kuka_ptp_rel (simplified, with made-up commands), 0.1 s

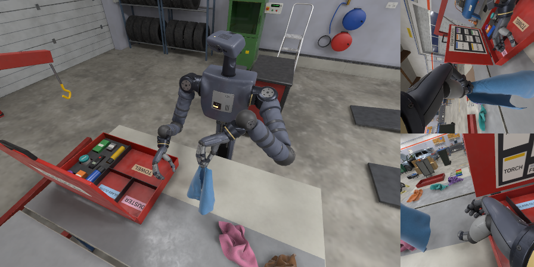R joints 10 14 -8 122 22 -70 62, 552 -131 202, 33 69 -64, 90 -43 0, 52, tips 15 13 124, 21 80 125, 4 80 125, -13 81 121, -28 83 109. L joints 68 27 -35 106 63 -83 -29, 587 75 423, 57 -1 -82, -20 97 -15, 0, tips 14 -42 125, 22 -47 124, 3 -52 129, -13 -47 122, -27 -49 109. Torso joints 767. Base. Camera 1011 228 982, -69 -28 -67, -38 92 1

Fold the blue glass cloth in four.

R: GRIP(52.2)
L: GRIP(0.5)
